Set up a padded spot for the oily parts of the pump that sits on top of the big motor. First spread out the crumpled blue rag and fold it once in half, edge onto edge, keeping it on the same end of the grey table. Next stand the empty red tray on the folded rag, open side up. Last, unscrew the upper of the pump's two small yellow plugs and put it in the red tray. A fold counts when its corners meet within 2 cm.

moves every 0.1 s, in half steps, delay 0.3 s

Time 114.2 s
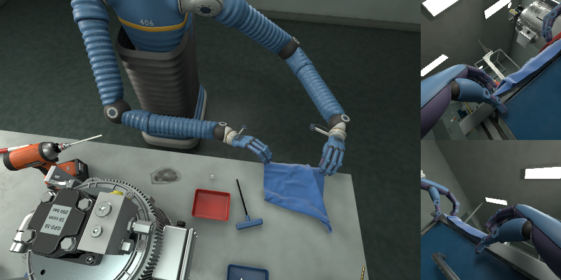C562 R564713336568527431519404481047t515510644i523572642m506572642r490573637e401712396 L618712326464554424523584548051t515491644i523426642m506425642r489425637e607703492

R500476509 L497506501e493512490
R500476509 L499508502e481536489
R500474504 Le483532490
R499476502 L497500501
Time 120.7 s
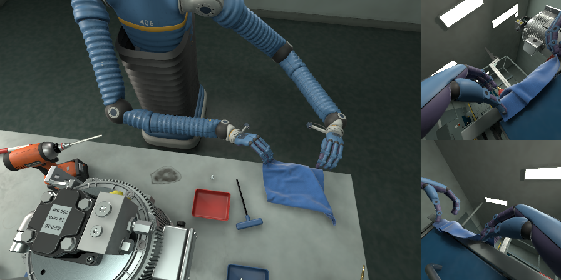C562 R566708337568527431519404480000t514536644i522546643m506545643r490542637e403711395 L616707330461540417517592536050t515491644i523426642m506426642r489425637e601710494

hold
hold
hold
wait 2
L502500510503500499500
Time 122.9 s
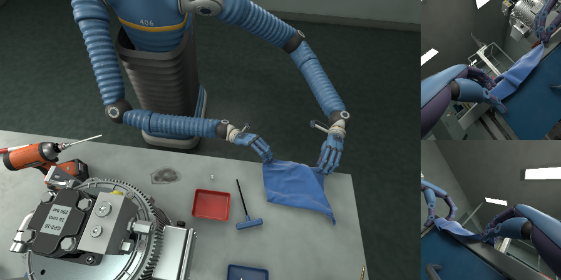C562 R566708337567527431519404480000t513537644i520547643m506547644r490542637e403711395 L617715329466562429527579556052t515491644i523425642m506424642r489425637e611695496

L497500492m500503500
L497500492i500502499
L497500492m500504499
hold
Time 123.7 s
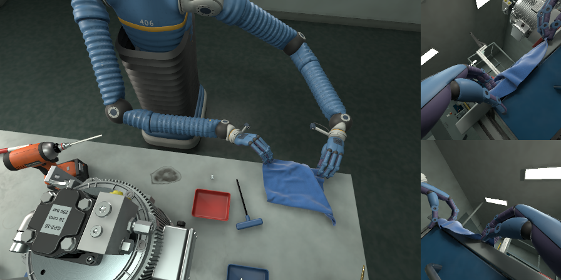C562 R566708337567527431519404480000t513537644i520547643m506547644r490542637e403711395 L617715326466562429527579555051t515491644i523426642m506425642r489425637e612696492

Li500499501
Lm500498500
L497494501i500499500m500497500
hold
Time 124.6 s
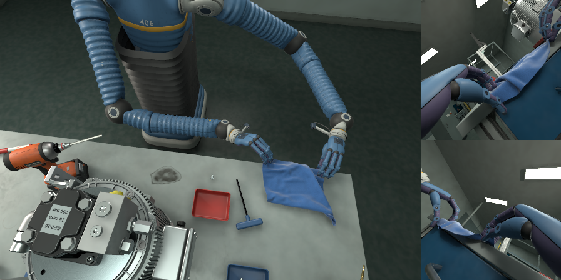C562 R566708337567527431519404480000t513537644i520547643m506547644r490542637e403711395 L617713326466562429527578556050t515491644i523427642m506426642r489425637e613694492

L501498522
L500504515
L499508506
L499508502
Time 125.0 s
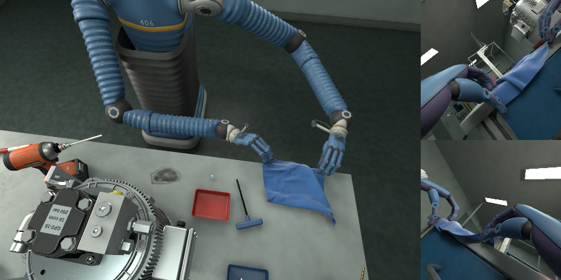C562 R566708337568527431519404480000t513537644i520547643m506547644r490542637e403711395 L618713329467562429527578556050t515491644i523427642m506426642r489425637e612694495

L499504502
L499502502
hold
L497500497
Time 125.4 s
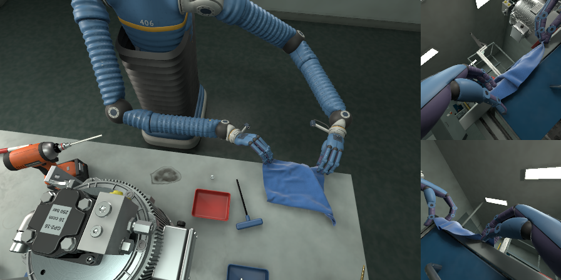C562 R566708337567527431519404480000t513537644i520547643m506547644r490542637e403711395 L618715330466562429527579556051t515491644i523426642m506425642r489425637e611696496

L497498492m500503500
L498498490e507494485
L497500492i500502500m500504500e507494485
L497500492e502500486
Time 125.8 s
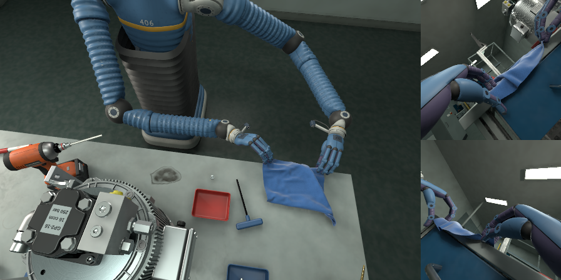C562 R566708337567527431519404480000t513537644i520547643m506547644r490542637e403711395 L618715329466562429527579555052t515491644i523425642m506424642r489425637e611696495

L497500492i500502500e500502485
Lm500504500e500502487
L498500499
L499492502i499502500
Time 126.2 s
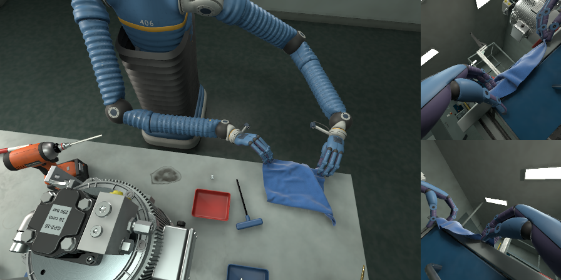C562 R566708337567527431519404480000t513537644i520547643m506547644r490542637e403711395 L617715327466561429527579555051t515491644i523426642m506425642r489425637e612695494

L499486502500500500500m499504499
L497490505491500505500
L498496510481500509500i500499500m500501500
L499502513474500512500m500498500
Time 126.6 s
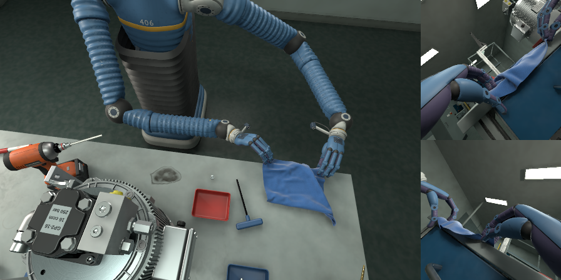C562 R566708337567527431519404480000t513537644i520547643m506547644r490542637e403711396 L617714327466562429526579556049t515491644i523427642m506427642r489425637e612695493

L497500512472500513500
L497502512472500513500m500498500e446568484
L497502512473500512500e470538488
L497500512475500511500e486516492
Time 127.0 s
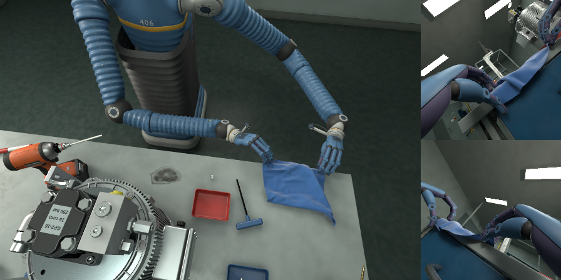C562 R566708337567527431519404480000t513537644i520547643m506547644r490542637e403711396 L617713328463551422522586546049t515491644i522427642m506428642r489425637e604706493

L498500510485500509500e492510494
L497494505494500504500e496506494
hold
hold
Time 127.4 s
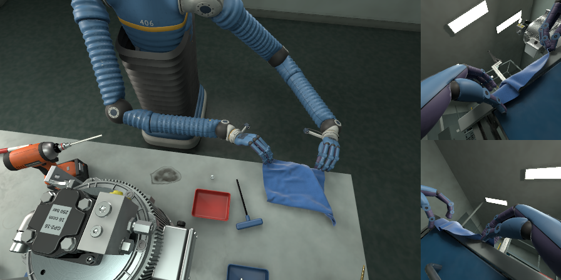C562 R566708337567527431519404480000t513537644i520547643m506547644r490542637e403711395 L616714330459530414513595527050t515491644i522426642m506427642r489425637e597715492

hold
L499496502
hold
L499496502501498498500
L497498503503492497500
L495498502506486496500
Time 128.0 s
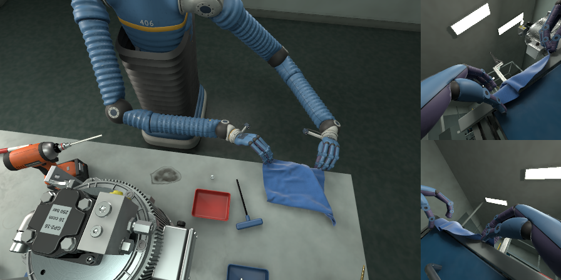C562 R566708337567527431519404480000t513537644i520547643m506547644r490542637e403711395 L616714330459529413512596526050t515491644i522426642m506426642r489425637e596716492

L495500502508482497500e476520513
L495500502508484497500e473524510
L496500500506486496500
L497500497503490497500
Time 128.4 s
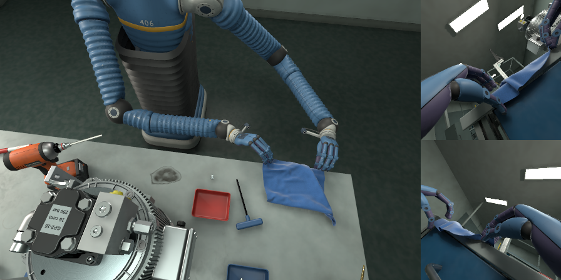C562 R566708337567527431519404480000t513537644i520547643m506547644r490542637e403711395 L616714330466532412512595530050t515491644i522426642m506426642r489425637e596716494

L496500489
L494498484
L494498484
L494494489
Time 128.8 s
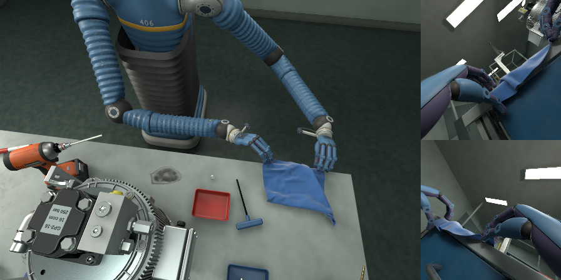C562 R566708337567527431519404480000t513537644i520547643m506547644r490542637e403711396 L616715329474536411511593535050t515491644i522426642m506426642r489425637e592719497

L495490496
L497488501
L499488502
L498488504
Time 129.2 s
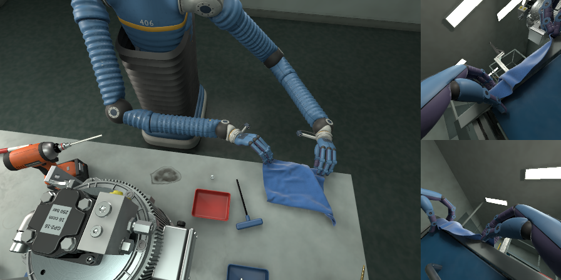C562 R566708337567527431519404480000t513537644i520547643m506547644r490542637e403711396 L615716326474536411511593535050t515491644i522426642m506426642r489425637e592720494

L499488506
L500488509
L499486511
L499486511
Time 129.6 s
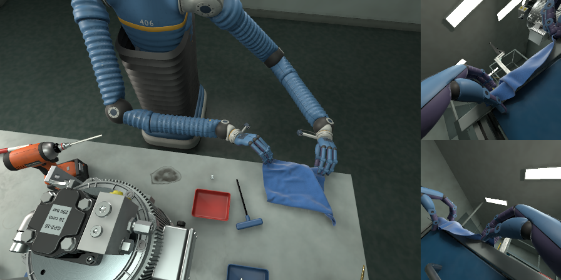C562 R566708337567527431519404480000t513537644i520547643m506547644r490542637e403711396 L615714326474536411511593535050t515491644i522426642m506426642r489425637e592720494

L500484509
L499486506
hold
hold
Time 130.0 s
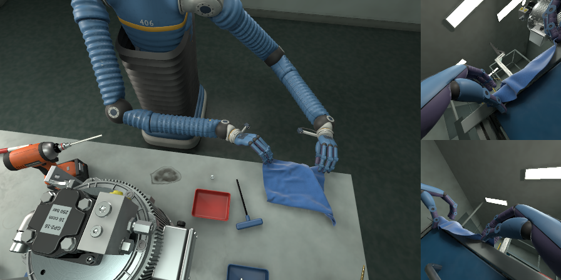C562 R566708337567527431519404480000t513537644i520547643m506547644r490542637e403711396 L615712328474536411511593535050t515491644i522426642m506426642r489425637e593719496

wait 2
L500490504
L500486509
L500482509e511488505
L501482507e512488503
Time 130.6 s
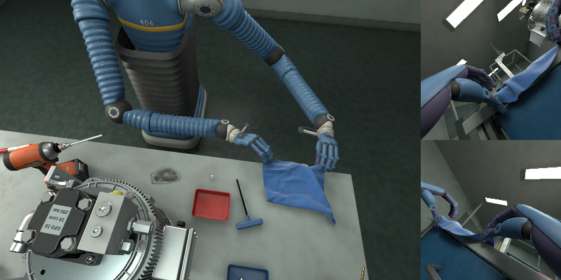C562 R566708337567527431519404480000t513537644i520547643m506547644r490542637e403711396 L615711328474536411511593535050t515491644i522426642m506426642r489425637e593718496

L501480507e508492502
L499480506e504496500
L500476504e505494498
L501478503500500500500e503496497
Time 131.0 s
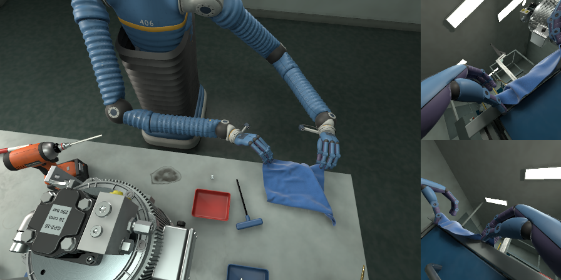C562 R566708337567527431519404480000t513537644i520547643m506547644r490542637e403711396 L616708330474536411511593535050t515491644i522426642m506426642r489425637e595716498

L499484502e502498496
Le500502496
hold
hold
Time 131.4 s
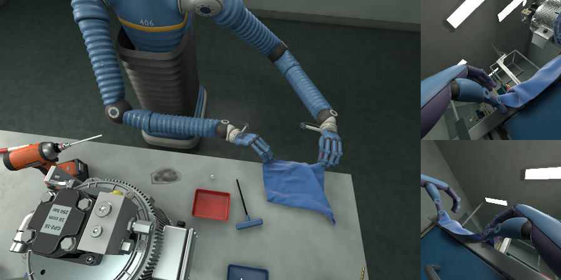C562 R566708337567527431519404480000t513537644i520547643m506547644r490542637e403711395 L616705330474537411511593535050t515491644i522426642m506426642r489425637e596714499

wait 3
L499498502t500498500i501502500m500501500r500501500
L500498504t500495500i501505500m500505500r500504500
L500498504t500495500i500505500
L499498502t500495500i500505500m500505500r500504500
L499500502t500495500i500505500m500505500r500504500
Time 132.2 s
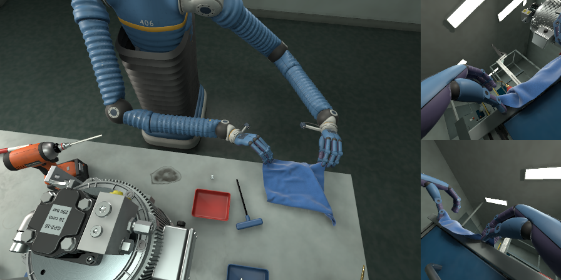C562 R566708337567527431519404480000t513537644i520547643m506547644r490542637e403711395 L616705330474536411511593535049t515491644i523427642m506426642r489425637e596714499

L499500502t500495500i500505500m500505500r500504500
Lt500495500i500505500m500505500r500504500
L499498502t500495500i500505500m500505500r500504500
Lt500495500i500505500m500505500r500504500
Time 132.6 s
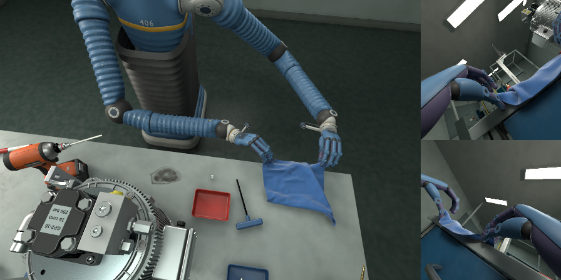C562 R566708337567527431519404480000t513537644i520547643m506547644r490542637e403711395 L616706330474537411511593535035t515483644i523434642m506433642r489431637e596715499

L498498504t500495500i500505500m500505500r500504500
L498498504t500495500i500505500m500505500r500504500
L499500502t500495500i500505500m500505500r500504500
L499498502i500505500m500505500r500504500
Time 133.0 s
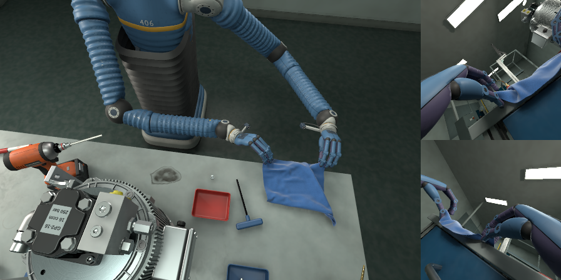C562 R566708337567527431519404480000t513537644i520547643m506547644r490542637e403711395 L617707330474537411511593535022t515477644i523440642m506440642r489436637e596715499

L499498502t500496499i500505500m500505500r500504500
L501498503i500505500m500505500r500504500
L501498503t500496499i500505500m500505500r500504500
L499498502t500495499i500506500m500505500r500504500
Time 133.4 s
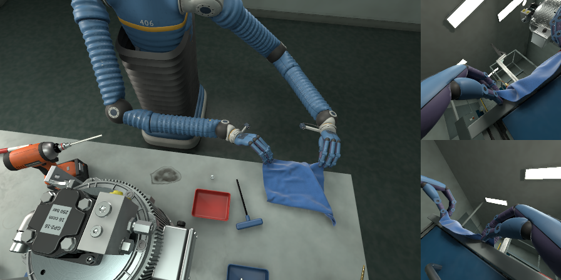C562 R566708337567527431519404480000t513537644i520547643m506547644r490542637e403711395 L617707331474536411511593535009t515471644i523447642m506446642r489441637e595716499

L499498502t499495499i500506500m500505500r500504500
Lt500495499i499507499m500505500r500504500
Lt499500500m500506499r500504500
Lt500489499i497509496m500504498r500506500
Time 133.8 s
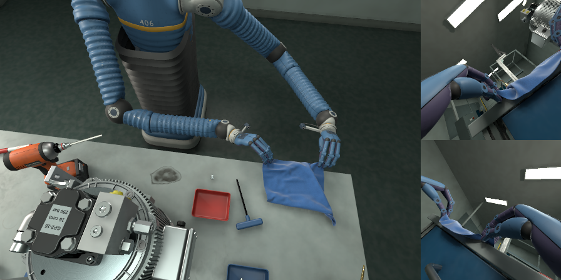C562 R566708337567527431519404480000t513537644i520547643m506547644r490542637e403711395 L617708331474536411511593535000t515466644i524452643m506452642r489446637e595716499

Lt502476497i495514493m500506496r500508500
Lt503465493i494518490m500508494
hold
hold
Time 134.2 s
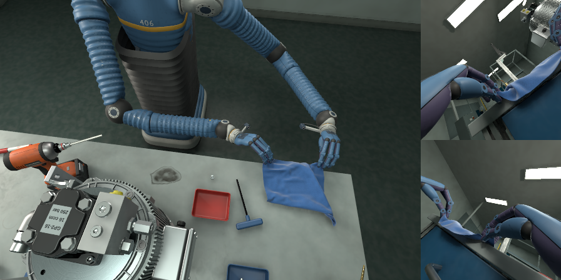C562 R566708337567527431519404480000t513537644i520547643m506547644r490542637e403711395 L617708331474536411511593535000t515466644i524454644m506455643r489452637e595716499

hold
R497476501503500503500 L501476503505500498500
R497452501507500508500e500482487 L503452499512500497500
R497426501512500512500e499466473 L505426498518498495500e560424508
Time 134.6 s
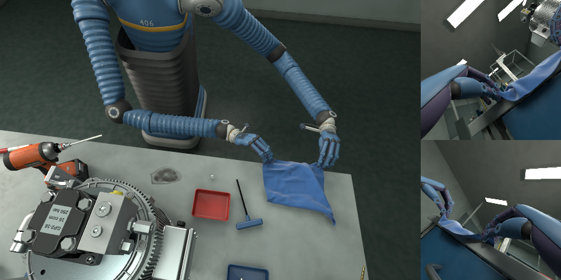C562 R566708337567527431519404480000t513537644i520547643m506547644r490542637e403711395 L617708331474536411511593535000t515464643i525455644m507454643r489458637e595716499

R496412498516500514500e500452462 L508412497520498494500e569406508
R498404499517500516500e502434453 L508404497523498493500e573392505
R499398502517500516500e506416443 L506400496523498493500e570382501
R499396506518500517500e509404442 L506398501523498493500t503467493e562382500
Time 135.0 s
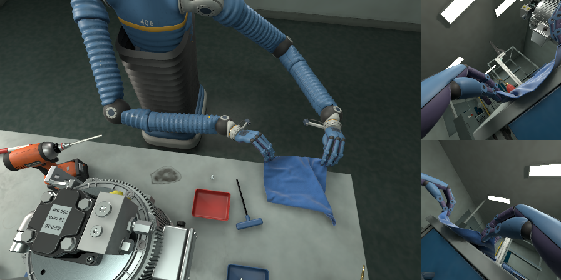C562 R566700337566534433524406476000t513537644i520547643m506547644r490542637e402708392 L618700330475544414512590542000t515464643i525455644m507454643r489458637e603706501

R499398511518500517500e513400447 L506396507525498494500m499510494e551384499
R501394516517500516500e519396454 L503392512522496495500i493518490e542392500
R502394519515502516500e525396461 L501392516522496495500e531410499
R503394521515504516500e530400468 L502394519522496495500i494519490m499511495e524422496
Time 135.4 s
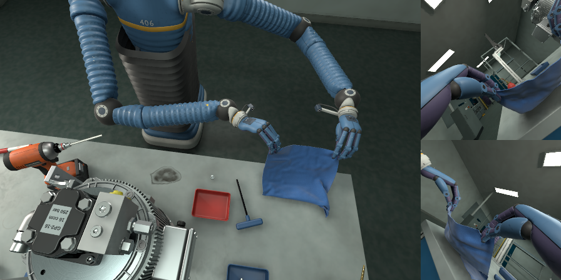C562 R565681337561550438535413464000t514537644i520547643m506547644r490542637e401691381 L620682330479559422516581557000t515463643i525455644m507454643r489458637e618680503

R502394521515504516500e531398470 L502394521522496495500t505468494e520424494
R503400523516502514500e525374470 L500400520520496496500
R502410521514502513500e518350471 L499410517518496495500t504468493i492515492
R501428516508502510500e515356481 L500428515515496496500
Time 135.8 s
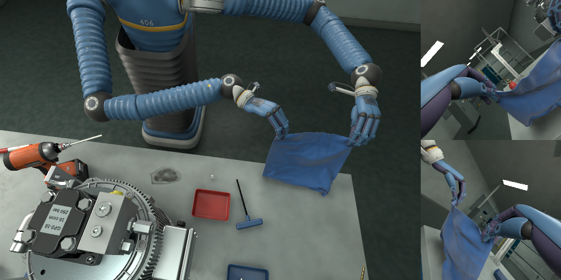C562 R566661340554563444544422454000t514537644i520547643m506547644r490542637e405670372 L621661333483572433517569570000t513462643i522453644m506453643r489458637e625659504

R500450513506502507500e509394491 L499448511510498498500
R499470506505500504500e510442498 L499470506
Re506482501 Lm499513494
hold
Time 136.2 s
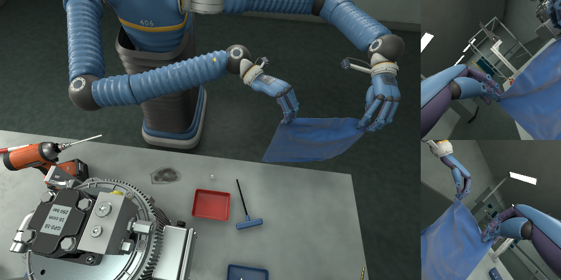C562 R566643344547573450550431447000t514537644i520547643m506547644r490542637e407641366 L622643337487581443517559579000t514461643i527458642m506452644r489458637e628647503

hold
L497494503
R498496504
hold
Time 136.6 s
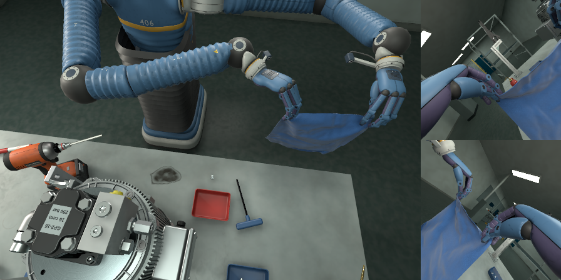C562 R566640345545575451551433445000t514537644i520547643m506547644r490542637e407634366 L622640338488582444517557580000t513461643i527459642m505452644r489458637e628646502

L497496503
hold
hold
L497494503
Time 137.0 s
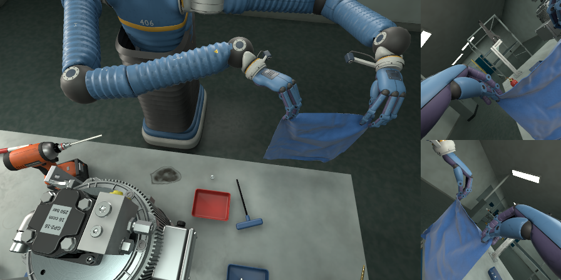C562 R566640345545575451551433445000t514537644i520547643m506547644r490542637e407634366 L622640338488582444517557580000t513461643i527459642m505452644r489458637e628646502

hold
L497496503
hold
hold
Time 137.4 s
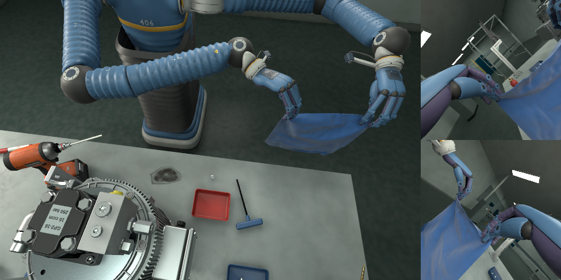C562 R566640345545575451551433445000t514537644i520547643m506547644r490542637e407634366 L622640338488582444517558580000t513461643i527459642m505452644r489458637e628646502

hold
hold
hold
hold
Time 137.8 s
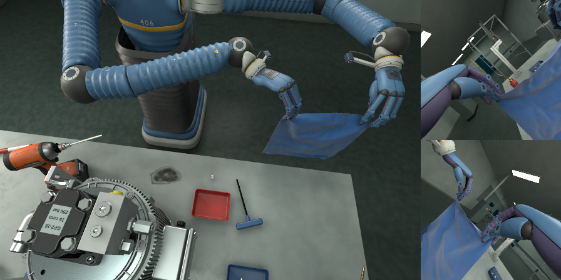C562 R566640345545575451551433445000t514537644i520547643m506547644r490542637e407634366 L622640338488582444517558580000t513461643i527459642m505452644r489458637e628646502

hold
hold
hold
hold
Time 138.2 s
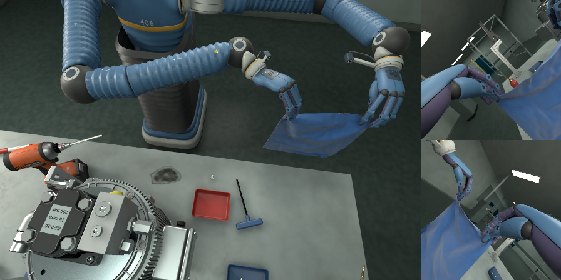C562 R566640345545575451551433445000t514537644i520547643m506547644r490542637e407634366 L622640338488582444517557580000t513461643i527459642m505452644r489458637e628646502

hold
hold
hold
hold
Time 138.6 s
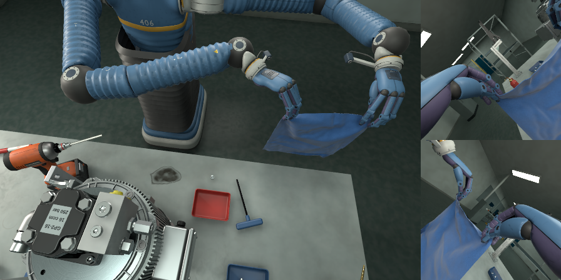C562 R566640345545575451551433445000t514537644i520547643m506547644r490542637e407634366 L622640338488582444517557580000t513461643i527459642m505452644r489458637e628646502

hold
hold
hold
hold
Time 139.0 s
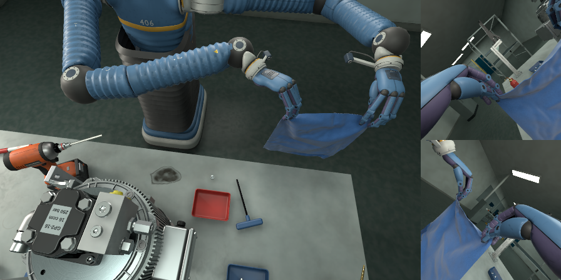C562 R566640345545575451551433445000t514537644i520547643m506547644r490542637e407634366 L622640338488582444517557580000t513461643i527459642m505452644r489458637e628646502

hold
hold
hold
hold
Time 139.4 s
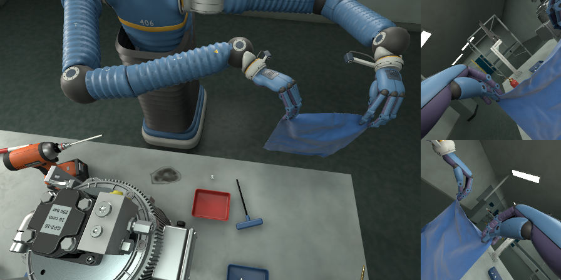C562 R566640345545575451551433445000t514537644i520547643m506547644r490542637e407634366 L622640338488582444517557580000t513461643i527459642m505452644r489458637e628646502

hold
hold
hold
hold
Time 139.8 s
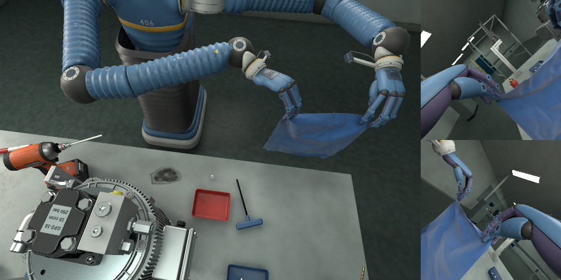C562 R566640345545575451551433445000t514537644i520547643m506547644r490542637e407634366 L622640338488582444517557580000t513461643i527459642m505452644r489458637e628646502

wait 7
R497498503 L498498504
R498516504e506488501 L498516504
R498538504e504480500 L498538504
R498562504e508506502 L497562505
R498578504e507540503 L498578504
